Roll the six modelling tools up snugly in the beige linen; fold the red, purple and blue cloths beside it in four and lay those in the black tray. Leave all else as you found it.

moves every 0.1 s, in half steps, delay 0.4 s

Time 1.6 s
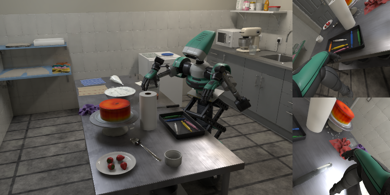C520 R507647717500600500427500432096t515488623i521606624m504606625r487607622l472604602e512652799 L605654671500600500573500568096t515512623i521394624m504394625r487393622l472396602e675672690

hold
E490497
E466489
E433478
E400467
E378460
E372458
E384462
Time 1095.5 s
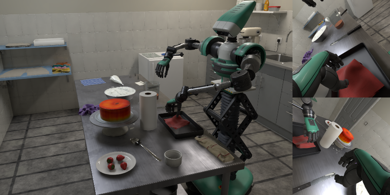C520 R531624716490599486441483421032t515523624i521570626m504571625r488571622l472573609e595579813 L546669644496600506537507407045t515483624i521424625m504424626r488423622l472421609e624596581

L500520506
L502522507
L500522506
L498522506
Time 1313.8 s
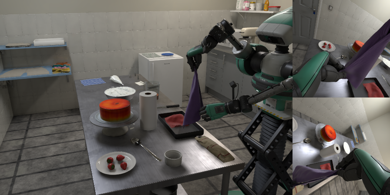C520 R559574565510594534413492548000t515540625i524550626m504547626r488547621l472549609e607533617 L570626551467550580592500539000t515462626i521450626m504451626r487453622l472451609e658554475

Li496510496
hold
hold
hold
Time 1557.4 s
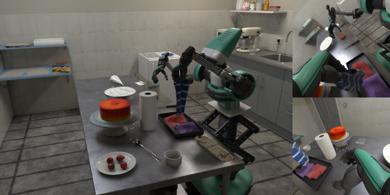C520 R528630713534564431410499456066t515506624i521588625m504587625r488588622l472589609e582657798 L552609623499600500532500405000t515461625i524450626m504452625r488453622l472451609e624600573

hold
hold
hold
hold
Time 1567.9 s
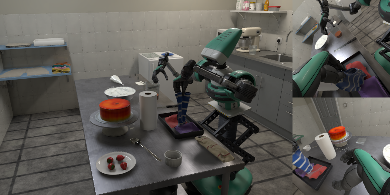C520 R528630713534565431410499456066t515506624i521588625m504587625r488588622l472589609e582657798 L555629631499600500533500406000t515461625i524450626m504452625r488453622l472451609e629608569

L492508523
L495510521
L495512521
L493512521
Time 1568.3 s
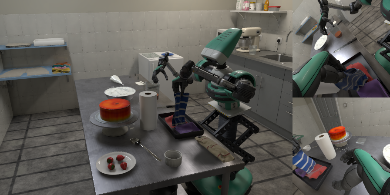C520 R528630713534565431410499456066t515506624i521588625m504587625r488588622l472589609e582657798 L553631634499600500533500406000t515461625i524450626m504452625r488453622l472451609e627608570

L493514521
L493514521
L495514521
L495516521e489492507
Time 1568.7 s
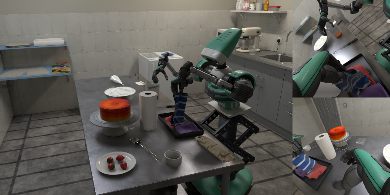C520 R528630713534565431410499456066t515506624i521588625m504587625r488588622l472589609e582657798 L552633639500600500533500406000t515461625i524450626m504452625r488453622l472451609e624608571

L495516521e489492507
L495516521e487500506
L493520521
L493518521
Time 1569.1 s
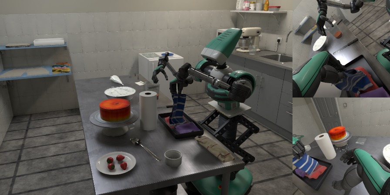C520 R528630713534565431410499456066t515506624i521588625m504587625r488588622l472589609e582657798 L550637643500600500533500406000t515461625i524450626m504452625r488453622l472451609e621608572

L493520519
L494520517
L496520518
L496520518
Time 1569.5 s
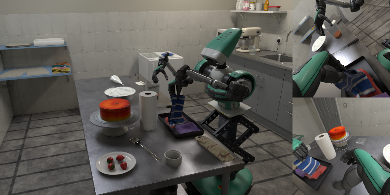C520 R528630713534564431410499456066t515506624i521588625m504587625r488588622l472589609e582657798 L549640648500600500533500406000t515461625i524450626m504452625r488453622l472451609e618608574

L494520517
L494520517
L494518517
L495518515
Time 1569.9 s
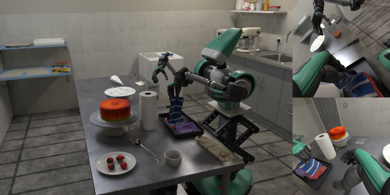C520 R528630713534565431410499456066t515506624i521588625m504587625r488588622l472589609e582657798 L548645652499600500533500406000t515461625i524450626m504452625r488453622l472451609e616610575

L495518515
L495520515
L495520513e492498506
L497516509
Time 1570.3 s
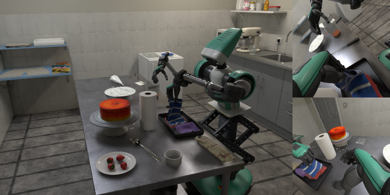C520 R528630713534565431410499456066t515506624i521588625m504587625r488588622l472589609e582657798 L546649655499600500533500406000t515461625i524450626m504452625r488453622l472451609e613611576

L499512508
L500510506
L498506506
hold
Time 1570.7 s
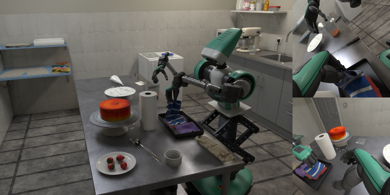C520 R528630713534565431410499456066t515506624i521588625m504587625r488588622l472589609e582657798 L545653658499600500533500406000t515461625i524450626m504452625r488453622l472451609e611611577

hold
hold
hold
hold
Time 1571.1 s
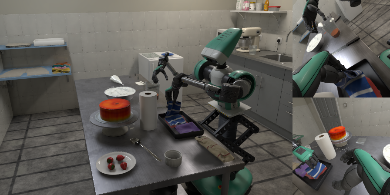C520 R528630713534564431410499456066t515506624i521588625m504587625r488588622l472589609e582657798 L545655659499600500533500406000t515461625i524450626m504452625r488453622l472451609e611612577

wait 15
L501500496
L503502492
L506504489
L506506487501500498500
L508508484
L507510479
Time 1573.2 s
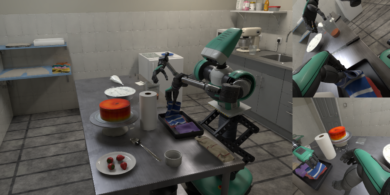C520 R528630714534564431410499456066t515506624i521588625m504587625r488588622l472589609e582657798 L545655658499600500533500406000t515461625i524450626m504452625r488453622l472451609e611612577

L508510477502500501500
L509510475504498501500
L509510475506498502500
L509512475508500503500
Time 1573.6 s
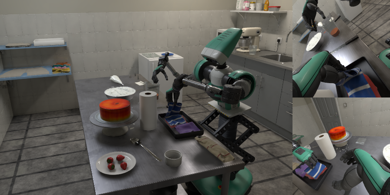C520 R528630714534564431410499456066t515506624i521588625m504587625r488588622l472589609e582657798 L547657654500600500533500406000t515461625i524450626m504452625r488453622l472451609e614613575

L508512477508500503500
L508512477508500503500
L508512477509500503500
L508512477509500503500
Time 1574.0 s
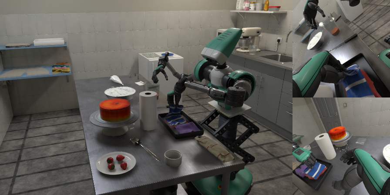C520 R528630713534564431410499456066t515506624i521588625m504587625r488588622l472589609e582657798 L548659650498600504534505406000t515461625i524450626m504452625r488453622l472451609e619616572

L507512479509500503500
L507514481508500503500
L507516481509500503500
L507518481509500503500
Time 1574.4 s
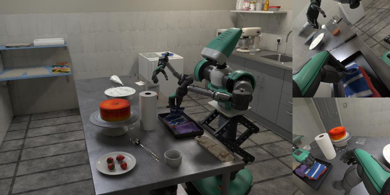C520 R528630713534564431410499456066t515506624i521588625m504587625r488588622l472589609e582657798 L550661645496599511534511407000t515461625i524450626m504452625r488453622l472451609e625620569

L504518482509500503500
L503518484509500503500
L506518483509500503500
L506518483509500503500
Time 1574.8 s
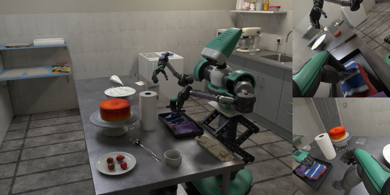C520 R528630713534564431410499456066t515506624i521588625m504587625r488588622l472589609e582657798 L551665642494598517533518407000t515461625i524450626m504452625r488453622l472451609e631623568

L505518485511500504500
L505518485511500504500
L505516485509500503500
L505512487508500503500e511500498
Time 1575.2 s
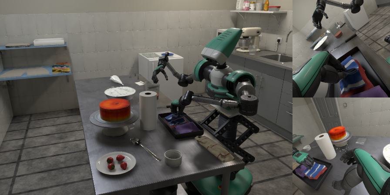C520 R528630713534564431410499456066t515506624i521588625m504587625r488588622l472589609e582657798 L552669638491597524533525409000t515461625i524450626m504452625r488453622l472451609e635626567

L503508491
L502504494504500501500
hold
hold
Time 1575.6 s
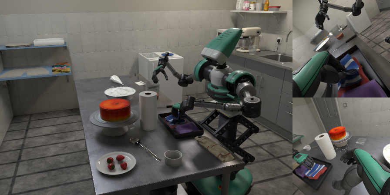C520 R528630713534565431410499456066t515506624i521588625m504587625r488588622l472589609e582657798 L553672636489595531532533411000t515461625i524450626m504452625r488453622l472451609e639628566

hold
L500500500504502501500t502479492i497511496m501503498r500498500l500498500
L500502500509502503500t501493497i498499500m500493500r500493500l499492501
L501502498511500504500t500510499i499486500m500484500r499482501l499480501
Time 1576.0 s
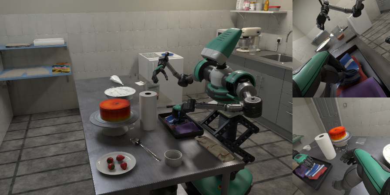C520 R528630713534565431410499456066t515506624i521588625m504587625r488588622l472589609e582657798 L553672635488594532532534412000t515461625i524450626m504452625r488453622l472451609e640628566

L501502498511500504500t500516499i499481500m500479501r500480501l500482500
L503502499513500505500t501518500i499480498m500485500r500487500l501489499
L502502501511500504500t500509500i498489499r501492499l501493499
L500502500508500503500i499496500r500496499
hold
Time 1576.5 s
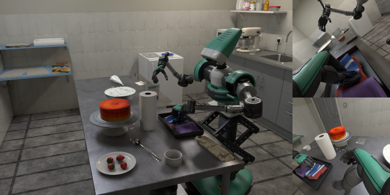C520 R528630713534564431410499456066t515506624i521588625m504587625r488588622l472589609e582657798 L553673635486592538531540414007t515464624i522444626m504441625r487441622l471438611e641629566

hold
Li500501500
hold
L501500498
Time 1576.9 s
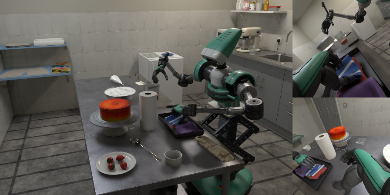C520 R528630713534564431410499456066t515506624i521588625m504587625r488588622l472589609e582657798 L553673635484588544529547417033t515477624i521429625m504430625r487429622l472428609e642631566

L501500496
L503498492
L506496489
L507496486
L507494486500502500500
L506492483
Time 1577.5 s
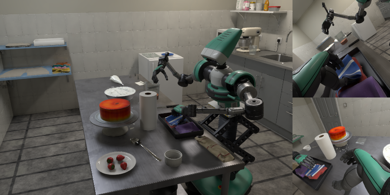C520 R528630713534564431410499456066t515506624i521588625m504587625r488588622l472589609e582657798 L553673635484588544529547417032t515477624i521430625m504430625r487429622l472428609e642631566

L506492483
L507490481
L507486479
L508482477
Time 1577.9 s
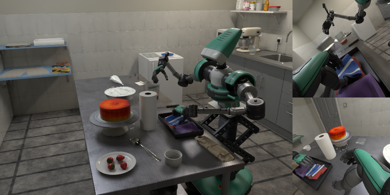C520 R528630713534564431410499456066t515506624i521588625m504587625r488588622l472589609e582657798 L554672631485588544529547416032t515477624i521430625m504430625r487429622l472428609e644630566

L506478477
L507476475
L509474475499498497500
L509468474495496496500
